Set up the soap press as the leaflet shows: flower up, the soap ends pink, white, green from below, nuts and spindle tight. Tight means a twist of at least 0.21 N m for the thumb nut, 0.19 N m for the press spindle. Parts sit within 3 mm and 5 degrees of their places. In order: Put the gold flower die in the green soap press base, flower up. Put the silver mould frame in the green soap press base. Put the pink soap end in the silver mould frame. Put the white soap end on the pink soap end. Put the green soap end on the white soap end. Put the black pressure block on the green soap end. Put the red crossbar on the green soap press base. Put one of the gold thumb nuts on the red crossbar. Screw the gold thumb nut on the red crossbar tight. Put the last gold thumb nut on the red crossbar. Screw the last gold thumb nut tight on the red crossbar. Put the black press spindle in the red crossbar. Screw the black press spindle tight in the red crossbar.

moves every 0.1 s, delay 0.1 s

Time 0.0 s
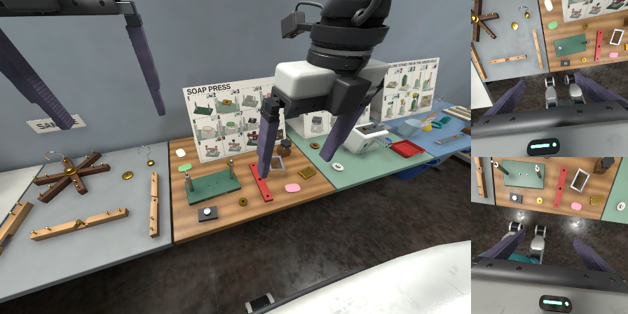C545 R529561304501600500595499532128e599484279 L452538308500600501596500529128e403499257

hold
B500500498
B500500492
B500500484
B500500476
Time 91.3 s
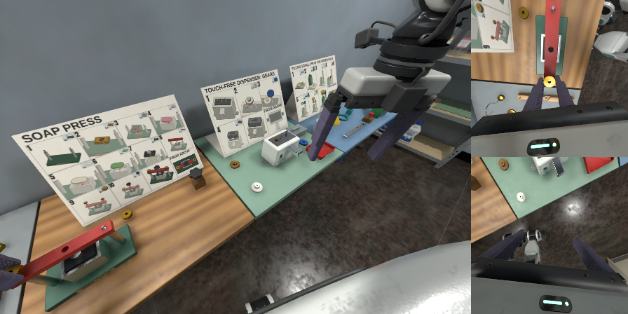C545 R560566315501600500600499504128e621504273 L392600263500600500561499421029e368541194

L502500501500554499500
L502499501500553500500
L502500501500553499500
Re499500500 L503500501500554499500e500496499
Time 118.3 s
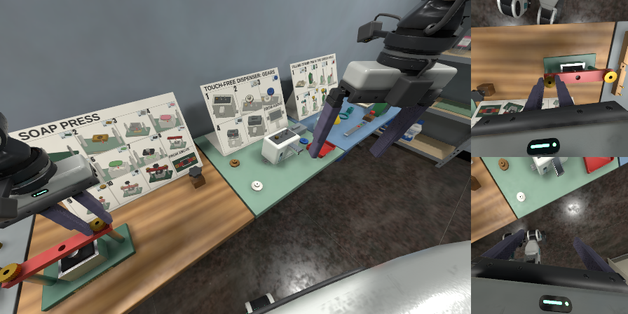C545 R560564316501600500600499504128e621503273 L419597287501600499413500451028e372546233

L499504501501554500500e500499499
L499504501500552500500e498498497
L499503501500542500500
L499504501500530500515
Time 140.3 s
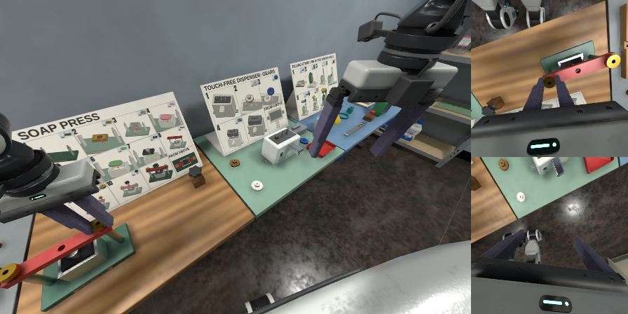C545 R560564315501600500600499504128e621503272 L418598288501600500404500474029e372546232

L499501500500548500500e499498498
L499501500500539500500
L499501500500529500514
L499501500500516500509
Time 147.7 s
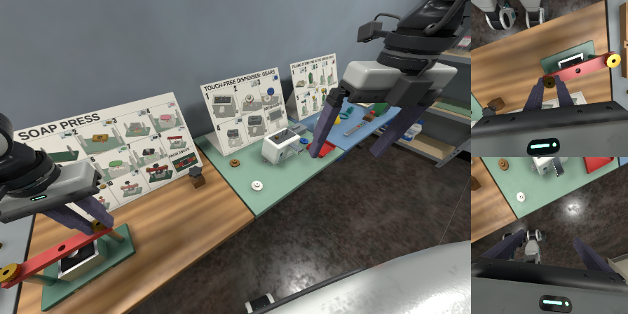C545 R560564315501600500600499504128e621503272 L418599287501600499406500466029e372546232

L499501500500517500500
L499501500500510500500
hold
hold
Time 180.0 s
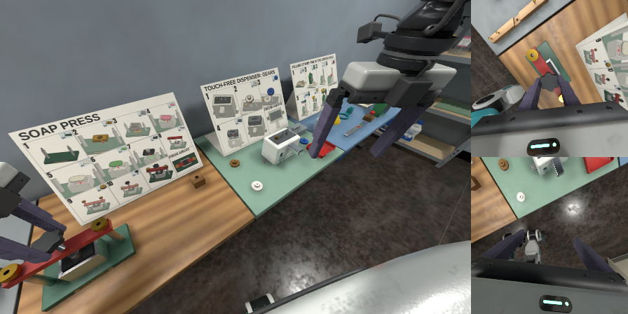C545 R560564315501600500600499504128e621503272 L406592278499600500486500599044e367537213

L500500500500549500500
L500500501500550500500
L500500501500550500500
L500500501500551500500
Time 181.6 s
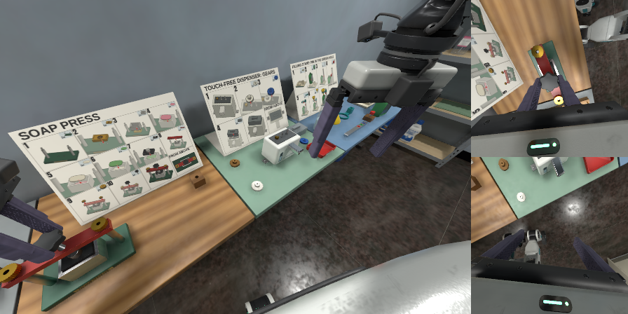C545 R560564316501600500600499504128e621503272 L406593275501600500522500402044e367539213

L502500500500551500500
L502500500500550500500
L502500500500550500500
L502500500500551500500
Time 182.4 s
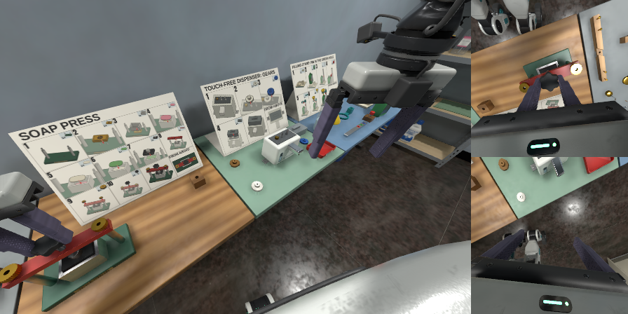C545 R560565315501600500600499504128e621503272 L404594276500600499403500476044e368540214

L501500499500540500500
L501500499500529500515
L501500499500516500500
hold
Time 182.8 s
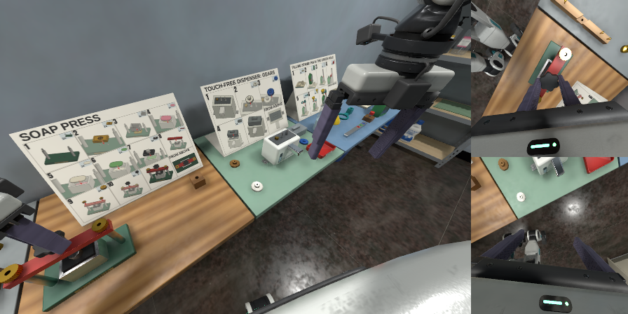C545 R560565315501600500600499504128e621503272 L404594277499600499404500529044e367541214

L501500499500501500500
L500500500
hold
hold
hold
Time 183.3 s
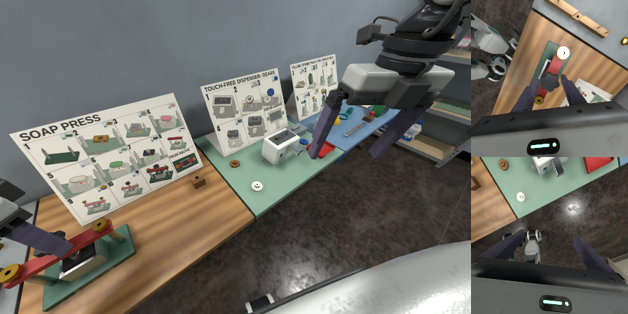C545 R560565315501600500600499504128e621503272 L404594277499600499405500532059e367541214

L500500500500478500500
Re499500500 L500500500500457500500e500496499
L500500500500450500500
L500500500500449500500
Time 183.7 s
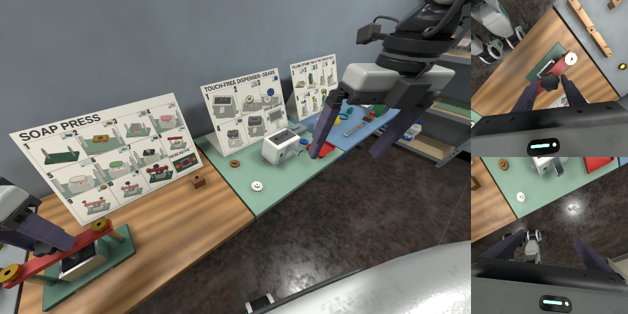C545 R560565315501600500600499504128e621503272 L404593276500600499402500481059e367540214

L500500500500449500500
L500500500500450500500
L500500500500450500500
Re499500500 L500500500500449500500e500497499
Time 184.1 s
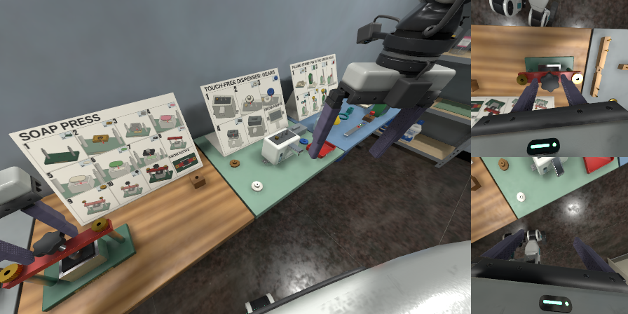C545 R560565315501600500600499504128e621503272 L405593275501600499443500418059e367540213

L500500501500449500500
L500500500500450500500
L500500500500450500500
L500500500500450500500
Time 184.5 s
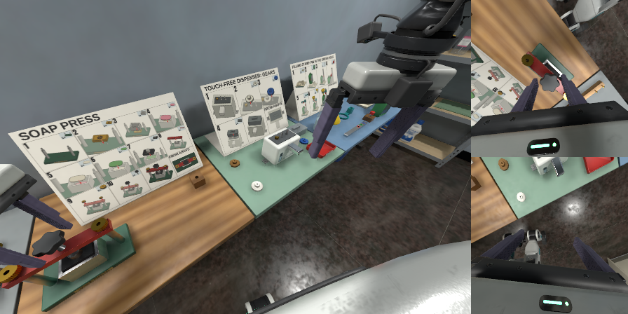C545 R560564315501600500600499504128e621503272 L406593275501600500517500402059e367539213

L501500500500450500500
L501500500499449500500e501497501
L500500500499449500500
L500500500500450500500
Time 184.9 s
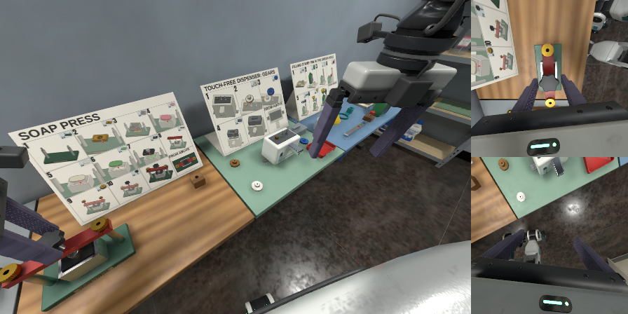C545 R560564315501600500600499504128e621502272 L407593275501600501582500442059e367538213

L500500500500450500500
L500500500500449500500
L500500500500449500500e500498499
L500500500500450500500
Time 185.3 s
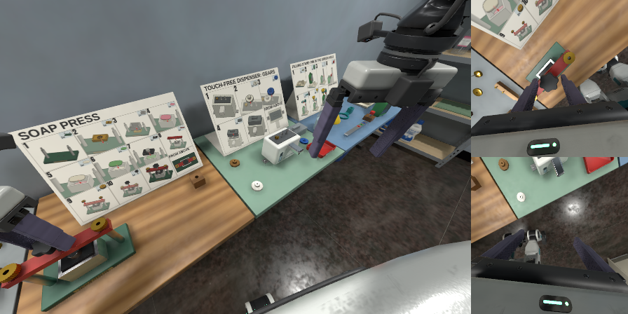C545 R560564315501600500600499504128e621502272 L408593276500600501599500516059e367538213

L500500500500450500500
L500500500500450500500
L500500500500449500500e500497499
L500500500500449500500
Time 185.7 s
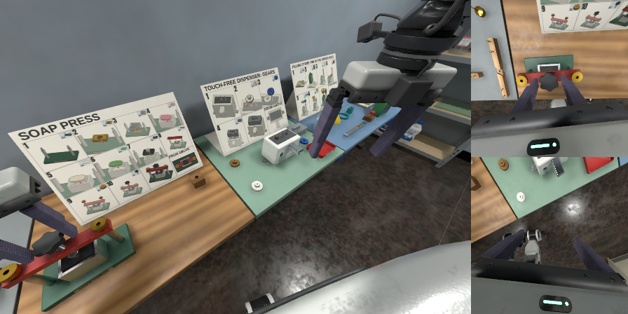C545 R560564315501600500600499504128e621502272 L407593278499600501560500580059e367538213

L499500500500450500500
L499500500500452499500
L500500500500460500500
L501500500500471500500
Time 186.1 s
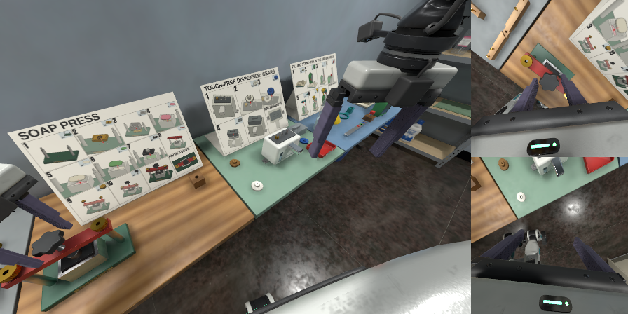C545 R560564315501600500600499504128e621502272 L406593278499600500494500600059e367538213

L501500500501484500500
hold
hold
L500500500500500500460
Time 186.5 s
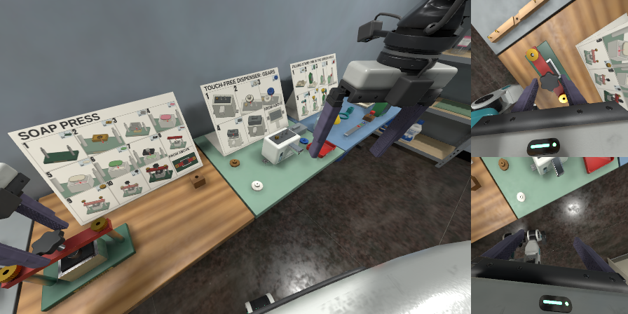C545 R560564315501600500600499504128e621502272 L406593278499600500479499598059e367538213

L500500500500500500460
L499500500500500500460
hold
L500500500499500500460
L500500500500501500490
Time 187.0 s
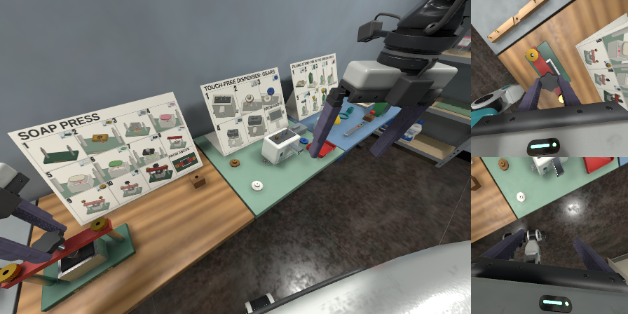C545 R560564315501600500600499504128e621502272 L405593278499600500479499598044e367538213

L500500500500504500490
L500500500499522500490
L500501500500543500500e500499499
L500501500500552500500
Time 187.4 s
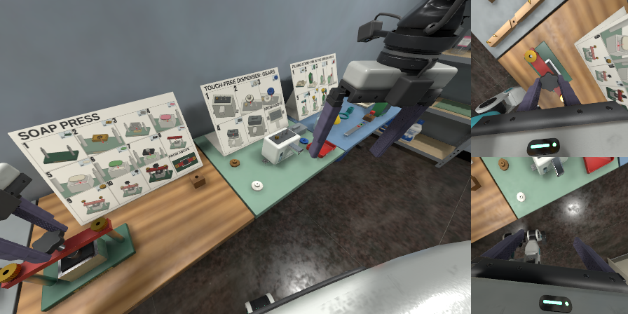C545 R560564315501600500600499504128e621502272 L406593278499600501503499600044e367538212

L501501500500553500500
L501501500500553500500
L501501500500553500500e501499501
L501501501500553500500
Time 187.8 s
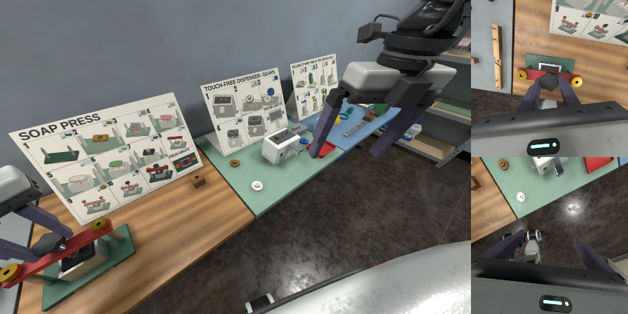C545 R560564315501600500600499504128e621503272 L407593277500600501575499567044e367538212

L501501501500553500500
L501501501500553500500
L501501501500553500500
L502501501500553500500e500500501
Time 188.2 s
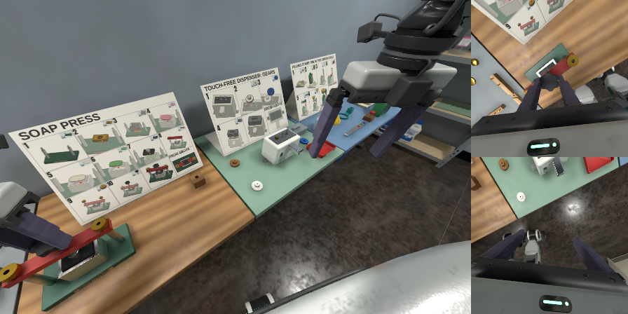C545 R560564315501600500600499504128e621503272 L407593276501600501600499492044e367539212

L502501501500553500500
L502501501500553500500
L502501501500554500500
L502501501500554500500e500499500
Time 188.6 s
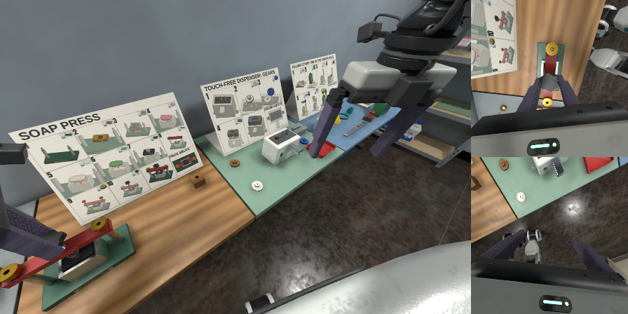C545 R560564316501600500600499504128e621503272 L406593275501600500563499423044e367539213

L502501501500553500500
L502501501500553500500
L502500500500553500500
L502500500500553500500
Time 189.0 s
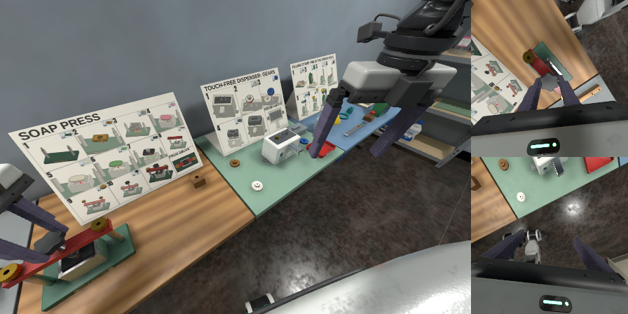C545 R560564315501600500600499504128e621503272 L405593275501600499487499401044e367540213

L502500500500553500500
L502500500500548500500e501499500
L502500500500541500500
L502500500500534500500
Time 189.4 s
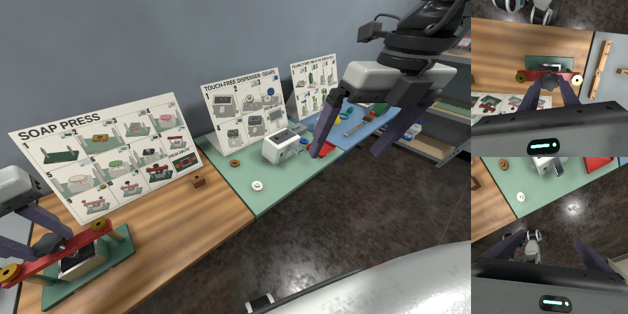C545 R560564315501600500600499504128e621502272 L404593275500600499423499436044e367540214

L502500500500528499500
L502500500500522500500
L501501500500517500500
L501500500500510499500
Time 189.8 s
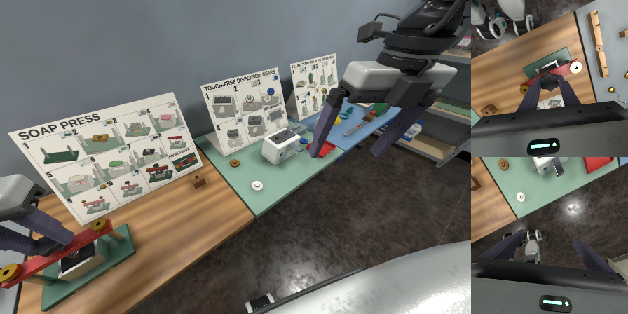C545 R560564315501600500600499504128e621502272 L404594276500600499405499470044e367540214

hold
hold
L501500500500501500520
hold
L502500500
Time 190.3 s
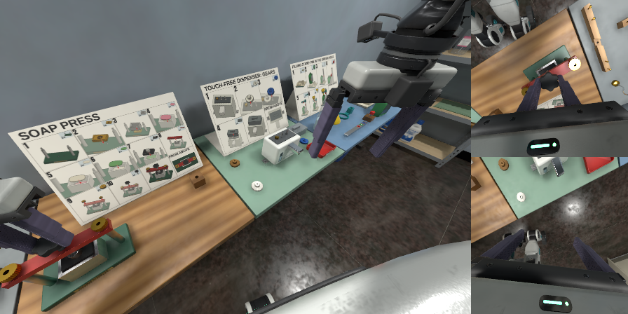C545 R560564315501600500600499504128e621502272 L404594276500600499403499475044e367540214

hold
hold
hold
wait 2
L499491499
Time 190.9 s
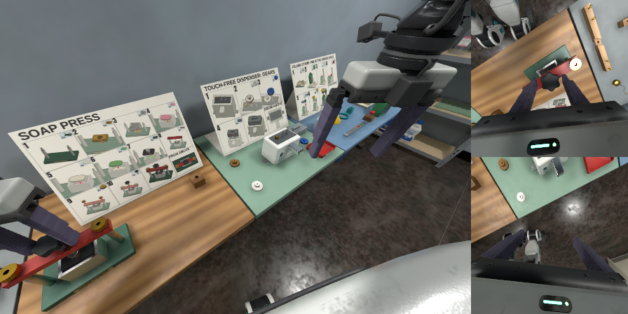C545 R560564315501600500600499504128e621502272 L404594276500600499403499476064e367540214

L500481500
L505477504e502490510
L512478509
L522484517500501500500
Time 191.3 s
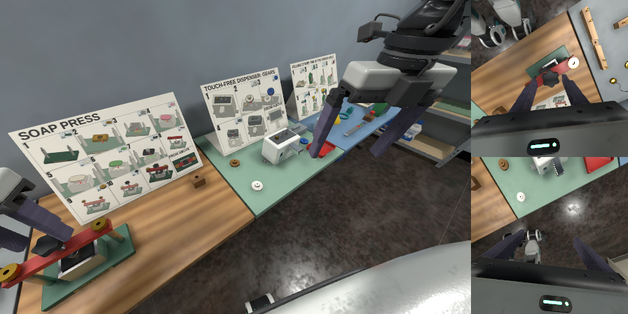C545 R560564315501600500600499504128e621502272 L406585277500600499403499476064e368536218

L533491525
L539494529500501499500
L540495531500501499500
L538495531e522487543
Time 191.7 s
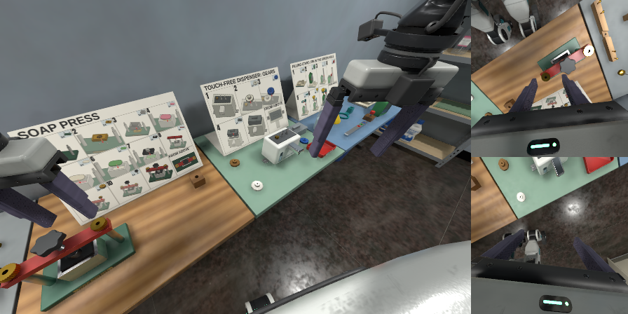C545 R560564315501600500600499504128e620502272 L420581289500600499403500477064e374534238

L536494528501501500500e522480535
L528493521e518485525
L519493513e513491516
L509495507e507496508
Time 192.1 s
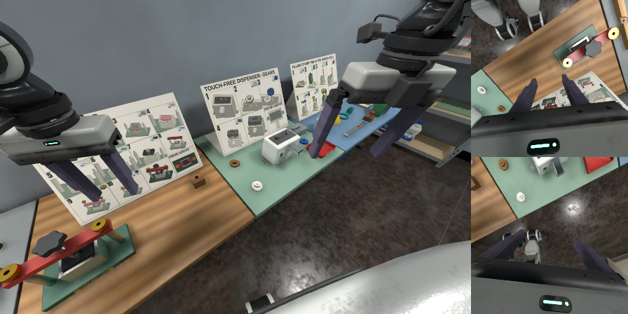C545 R560565315501600500600499504128e620503272 L434579299500600499402500478064e383528251

hold
L500500500
hold
hold
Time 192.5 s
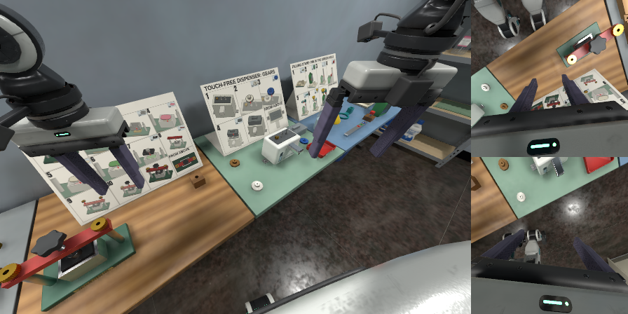C545 R560564315501600500600499504128e621502272 L435578301500600499402500478064e383528251

hold
hold
hold
hold
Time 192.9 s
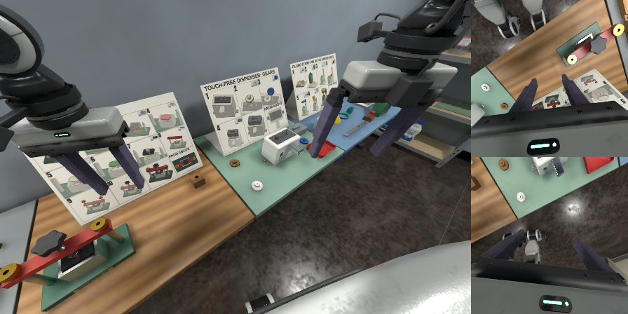C545 R560564315501600500600499504128e621502272 L435578301500600500402500478064e383528251

hold
hold
hold
hold
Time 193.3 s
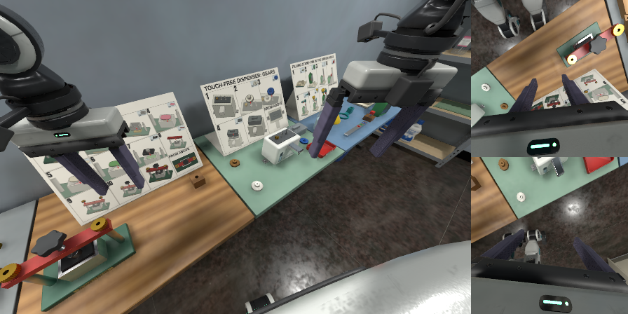C545 R560564315501600500600499504128e621502272 L435578301500600500402500478064e383528251

done
